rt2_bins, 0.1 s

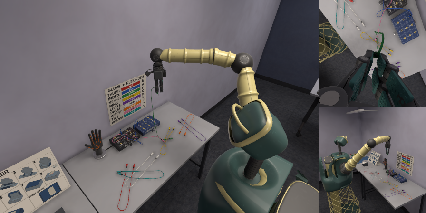R 760 -200 531, -6 -5 -100, 70 -71 -1, 11. Base. Camera -9 565 1152, 58 -58 -58, -70 -72 3

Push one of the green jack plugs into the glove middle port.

0 128 127 146 135 121 130 255 128 128 128
